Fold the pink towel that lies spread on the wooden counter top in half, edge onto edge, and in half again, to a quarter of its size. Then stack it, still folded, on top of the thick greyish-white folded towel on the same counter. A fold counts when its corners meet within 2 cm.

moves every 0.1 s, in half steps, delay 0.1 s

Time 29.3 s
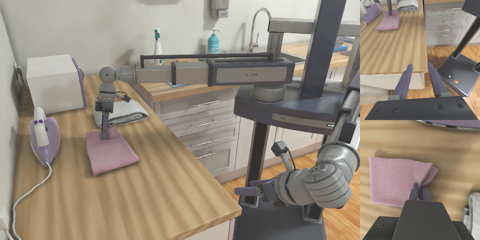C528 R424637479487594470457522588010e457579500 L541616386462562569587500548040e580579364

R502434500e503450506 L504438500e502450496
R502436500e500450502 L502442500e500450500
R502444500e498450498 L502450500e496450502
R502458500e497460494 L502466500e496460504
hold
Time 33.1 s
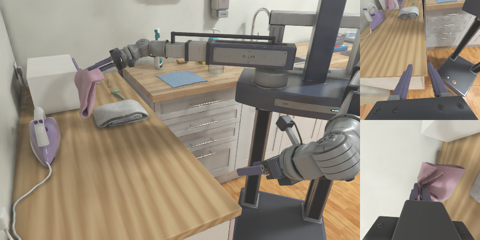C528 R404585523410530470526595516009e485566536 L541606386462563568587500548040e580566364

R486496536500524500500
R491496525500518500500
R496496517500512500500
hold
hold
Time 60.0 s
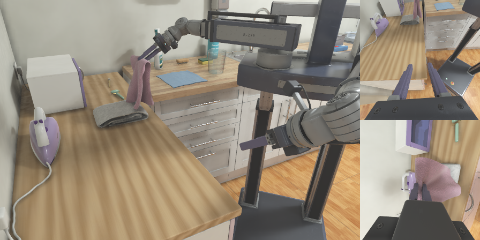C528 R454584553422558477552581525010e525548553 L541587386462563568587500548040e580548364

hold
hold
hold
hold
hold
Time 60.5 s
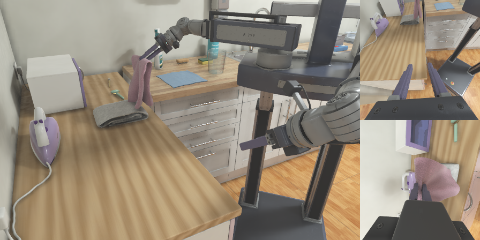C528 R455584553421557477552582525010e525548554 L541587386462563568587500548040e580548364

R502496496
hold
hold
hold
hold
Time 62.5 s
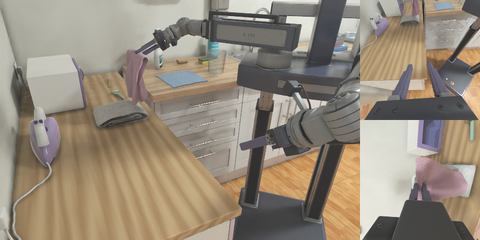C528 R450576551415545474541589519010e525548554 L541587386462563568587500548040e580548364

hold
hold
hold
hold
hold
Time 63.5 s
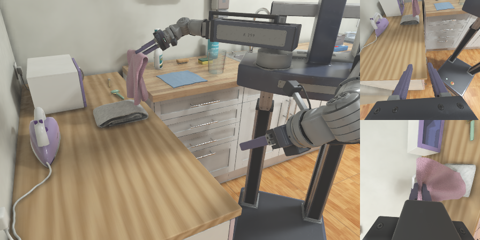C528 R451576551415545474541589519010e525548554 L541587386462563568587500548040e580548364

hold
hold
hold
hold
hold
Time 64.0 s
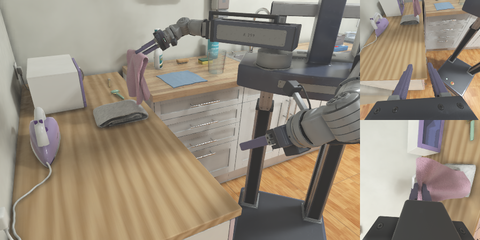C528 R451576551415545474541589519010e525548554 L541587386462563568587500548040e580548364

hold
hold
hold
hold
hold
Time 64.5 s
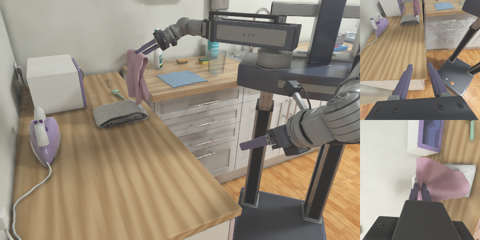C528 R451576551415545474541589519010e525548554 L541587386462563568587500548040e580548364

hold
hold
hold
hold
hold
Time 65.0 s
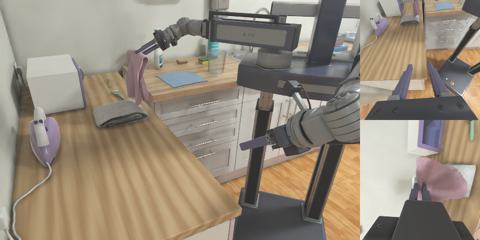C528 R451576551415545474541589519010e525548554 L541587386462563568587500548040e580548364

hold
hold
hold
hold
hold
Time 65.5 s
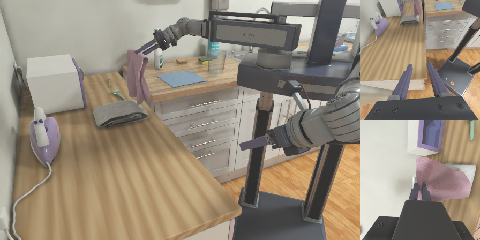C528 R451576551415545474541589519010e525548554 L541587386462563568587500548040e580548364

hold
hold
hold
hold
hold
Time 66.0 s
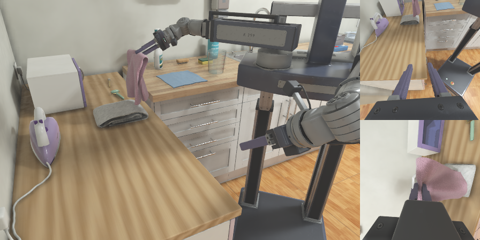C528 R451576551415545474541589519010e525548554 L541587386462563568587500548040e580548364

hold
hold
hold
hold
hold
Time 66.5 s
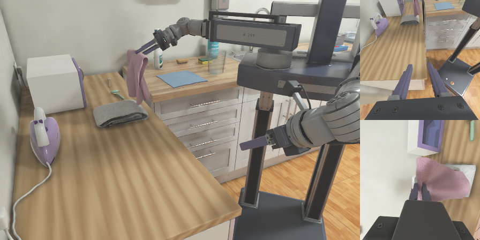C528 R451576551415545474541589519010e525548554 L541587386462563568587500548040e580548364

hold
hold
hold
hold
hold
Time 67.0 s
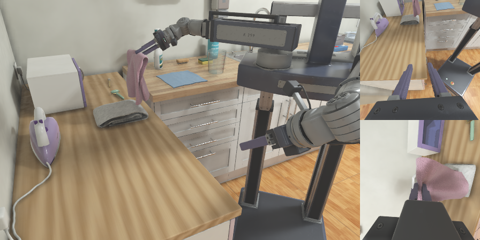C528 R451576551415545474541589519010e525548554 L541587386462563568587500548040e580548364

hold
hold
hold
hold
hold
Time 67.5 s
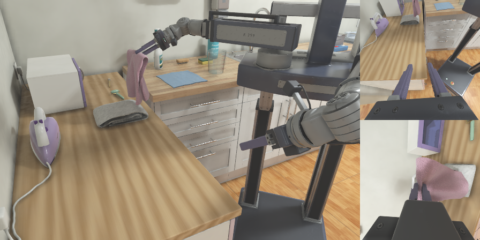C528 R451576551415545474541589519010e525548554 L541587386462563568587500548040e580548364

hold
hold
hold
hold
hold
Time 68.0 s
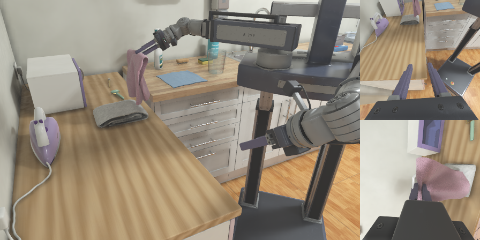C528 R451576551415545474541589519010e525548554 L541587386462563568587500548040e580548364

hold
R502490498 L502494498
R502476498e500480498 L502480498e500480500
R502458498e502464498 L502460500e500464498
R502444500e502452500 L502446500e500452498
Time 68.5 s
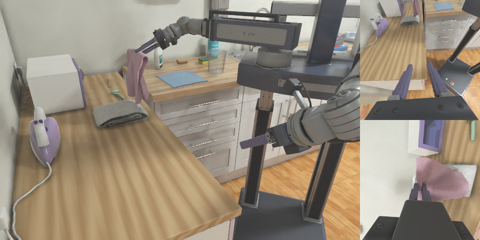C528 R450573551415545474541589519010e525545553 L541584386462562568587500548040e580545364

R502440500e502448500 L504444500e500448498
R502448500e500452500 L502452498e500452500
R502464498e500466498 L502466498e498466500
hold
hold
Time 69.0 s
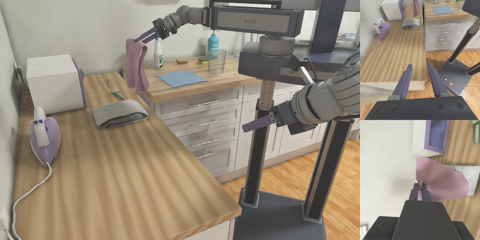C528 R451564551415545474541589519010e525535554 L541575386462563568587500548040e580535364

L502500500
hold
hold
hold
hold
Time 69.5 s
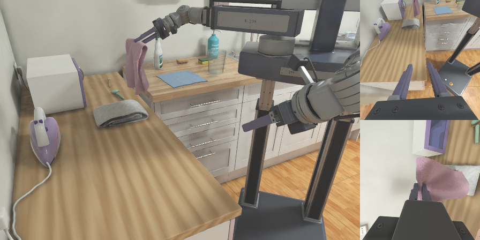C528 R450564551415545474541589519010e525536553 L541575386462563568587500548040e580536364

R506500503500500500500
R513508507502500496500
R522520514505500489500
R530530517508500485500
R534538518510500481500
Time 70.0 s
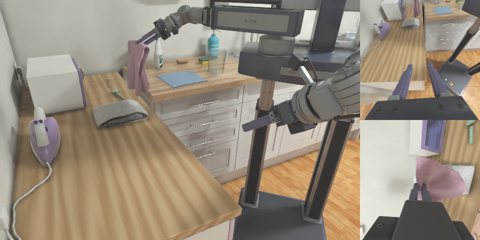C528 R454568553418551475547586522010e526536555 L541575386462563568587500548040e580536364

R536540518510500479500
R536540518510500479500
R534540516511500477500
R532540514511500477500
R532538512511500477500
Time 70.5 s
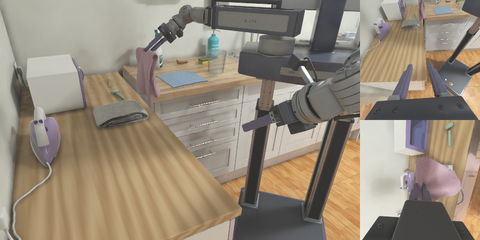C528 R462578558429568480562573529010e527536555 L541575386462563568587500548040e580536364

R534536512511500477500
R534534512511500477500
R527532511511500477500
R521530508509500477500
R508530503511500477500
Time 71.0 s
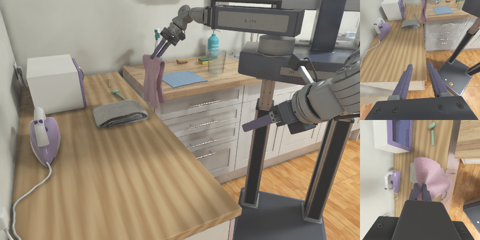C528 R468586560441580486573560534010e526536555 L541575386462563568587500548040e580536364

R498528498511500477500
R489526493511500477500
R483522490510500479500
R474520485510500479500
R463516480510500481500
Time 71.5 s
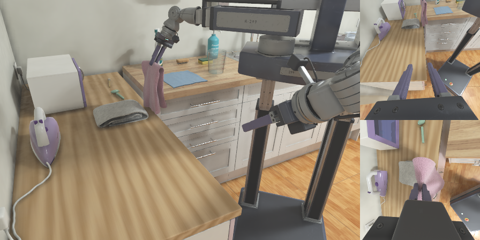C528 R465592559457590493582543538009e515536551 L541575386462563568587500548040e580536364

R453514473510500481500
R444510470508500483500
R438508467506500485500
R438504467505500487500
R438504467505500489500
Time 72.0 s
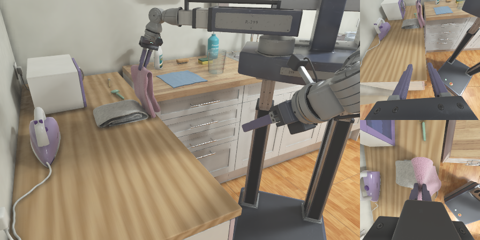C528 R451595552469595499587529540009e495536544 L541575386462563568587500548040e580536364

R438502467505500489500
R440502469505500489500
R444500470503500492500
R453498475503500494500
R464498482
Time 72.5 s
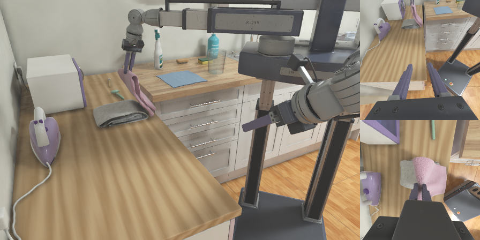C528 R437597545475597502589522541009e477536538 L541575386462563568587500548040e580536364

R476496487502500496500
R487496491
R495496495
hold
hold
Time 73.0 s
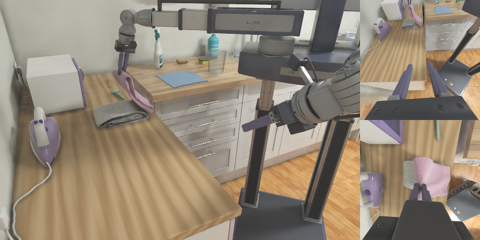C528 R433597543477597502589520541009e472536536 L541575386462563568587500548040e580536364

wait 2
R502498500 L502500500
R502508500e498512500 L502510500e500512500
R502524500e500528500 L504526498e500528500
R502542500e498542500 L504544498e500542500
R502556500e496550500 L502558498e498550502
R502562500e494552499 L502564500e497552506
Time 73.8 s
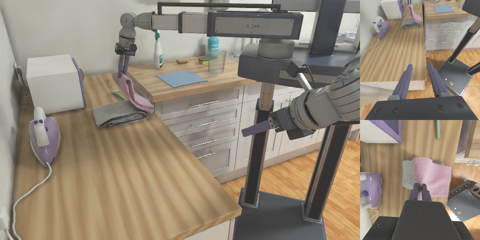C528 R433602543477597502589520541009e472542537 L541581386462563568587500548040e580542364

R502560500e496550498 L502560500e496550504
R504560498e498550498 L504556500e498550502
R504558498e500550498 L502554498e500550500
R504558498e500550498 L502554498e500550500
R502558500e500550500 L502554500e500550500
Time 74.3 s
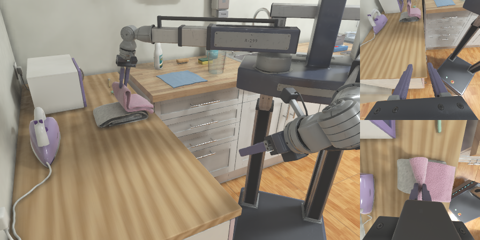C528 R433615543478598502589519541009e472555536 L541594386463564567587500548040e580555364

R502554500e500550500 L504550500e500550500
R502546500e504550500 L504542500e502550496
R502530500e504534500 L502526498e502534496
hold
L502498500
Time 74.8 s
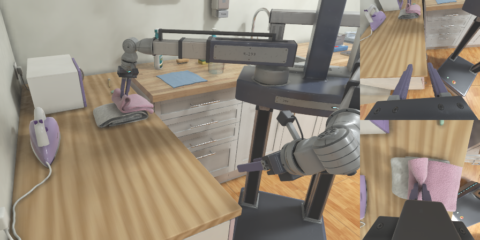C528 R433626543477597502589520541009e472564536 L541604386462563568587500548040e580564364

hold
hold
hold
R496498496502498498500
R487498491
R474498485504498496500
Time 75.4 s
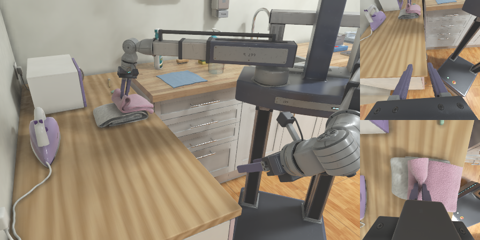C528 R432625543477597503589519542009e471564536 L541603386462563568587500548040e580564364

R463500480503500494500
R455500477505500491500
R453500475505500491500
R455500475505500489500
R459500479505500489500
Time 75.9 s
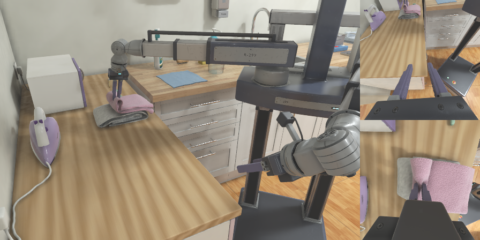C528 R422626538483598506589513543009e457564530 L541604386462563568587500548040e580564364

R461500478505500489500
R466498482507500489500
R472498483505500489500
R476498487505500489500
R485496492503500492500
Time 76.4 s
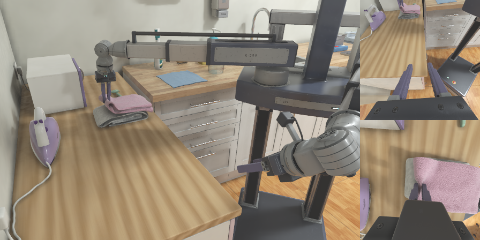C528 R414627534491599510590504543009e443564525 L541604386462563568587500548040e580564364

R491496495
R498496498502500498500
hold
R502496500
hold
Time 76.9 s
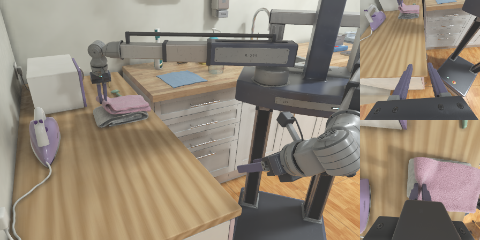C528 R412627533494599511590500543009e440564524 L541604386462563568587500548040e580564364

hold
R498496498500500498500
R496498496498500496500
R491498495
R489498495498500498540
R489496493498500500540
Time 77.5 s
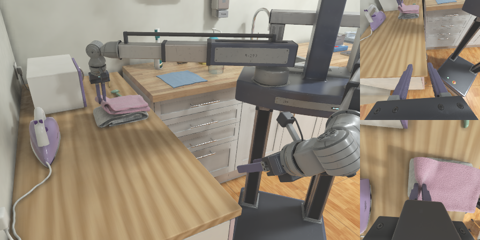C528 R410627532496599510590500543009e438564524 L541604386462563568587500548040e580564364

R491496493498500500540
R489496493502500500540
R485496492504500502540
R483494492506500503531
R485494492506500503500
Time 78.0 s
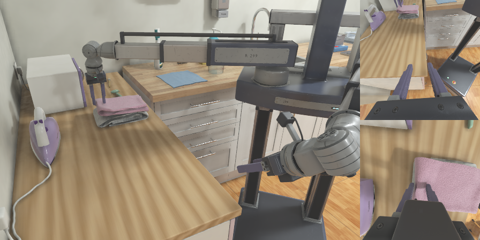C528 R406627531495599511590500543042e435564522 L541604386462563568587500548040e580564364

R491494495
R498496496502500502500
hold
R502496500
hold
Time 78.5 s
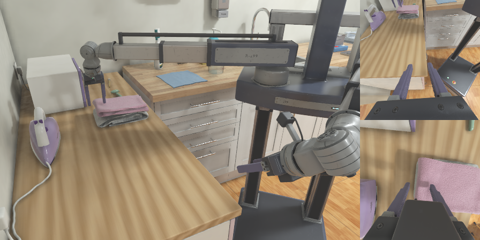C528 R405626530494599513590500543055e434564520 L541604386462563568587500548040e580564364

hold
hold
R502496502
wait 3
R502492500 L502494500
R502480500e498484498 L502484500e498484500
R502464500e498468498 L502466500e498468500
R502448500e500456498 L502450500e500456498
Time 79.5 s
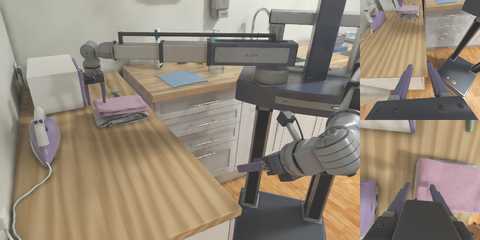C528 R405625530494599513590500543055e434562520 L541602386462563568587500548040e580562364

R502436500e500450496 L502438500e501450494
R502432500e500450496 L504434498e501450494
R502434500e500450496 L502438498e500450496
R502434500e500450498 L502442500e500450498
R502436500e498450498 L502444502e498450500
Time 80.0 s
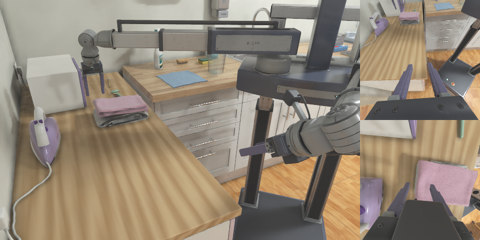C528 R405613530493599514590500543055e435549520 L541589386462561569587500548040e581549363

R502436500e498450498 L502444500e498450500
R502444500e496450500 L502452500e496450502
R502458500e496462502 L502466500e496462502
hold
hold
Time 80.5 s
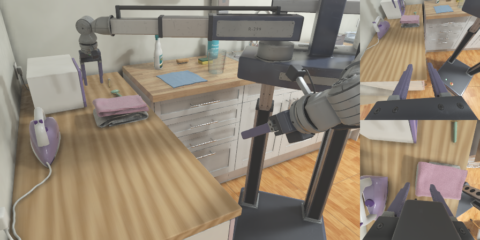C528 R405601530494599513590500543055e434539520 L541578386462563568587500548040e580539364

hold
R513496505
R526496513500502500500
R550496528
R571496542
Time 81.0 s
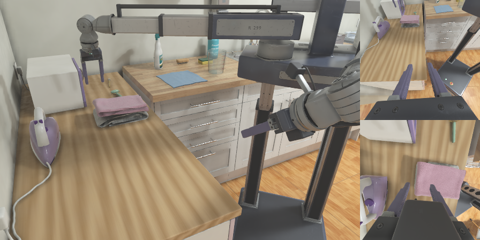C528 R408602532494599513591500542055e438539522 L541579386462563568587500548040e580539364

R593496553
R606496560
R610496566
R610496566
R610496566
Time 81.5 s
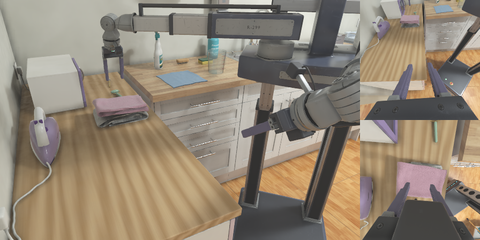C528 R431601545494599513591500542055e462539534 L541579386462563568587500548040e580539364

R610496566
R610496566
R610496566
R610496566
R610496566
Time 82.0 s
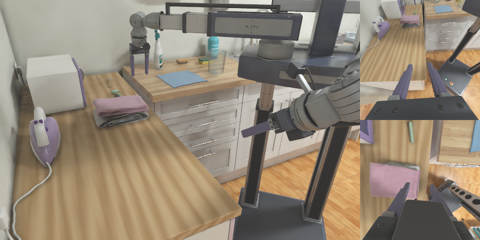C528 R457601561494599513591500542055e487539546 L541579386462563568587500548040e580539364

R608496564
R606496560
R593496552
R576496543
R552496530
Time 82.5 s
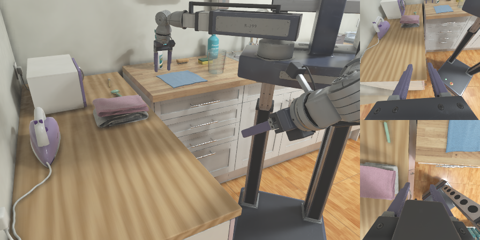C528 R481601576494599513591500542055e509539556 L542578386462563568587500548040e580539364

R532496518
R515496508
hold
hold
hold
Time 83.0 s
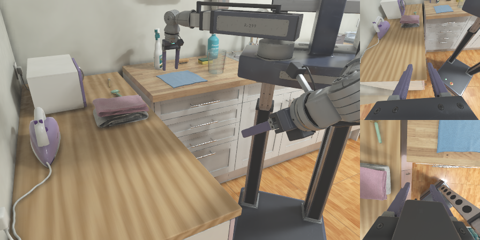C528 R487601579494599513591500542055e512539558 L541579386462563568587500548040e580539364

hold
hold
hold
hold
hold
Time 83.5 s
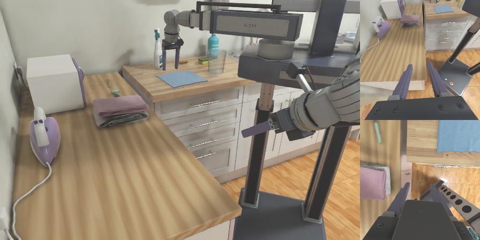C528 R487601579494599513591500542055e512539558 L541579386462563568587500548040e580539364

hold
hold
hold
hold
hold
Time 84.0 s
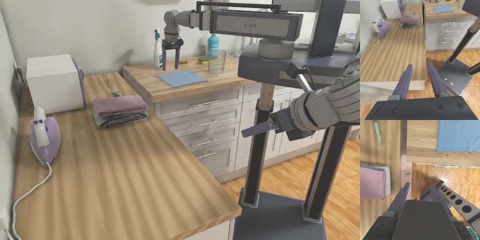C528 R487601579494599513591500542055e512539558 L541579386462563568587500548040e580539364

done
